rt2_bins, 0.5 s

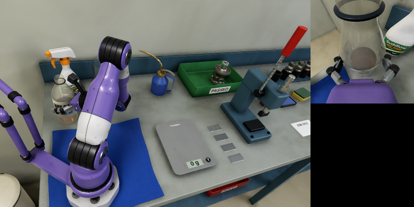R 167 268 82, -11 90 -43, 99 12 1, 82. Camera -190 -196 629, 69 22 -69, 43 -89 15

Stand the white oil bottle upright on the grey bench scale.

0 128 128 128 128 128 128 76
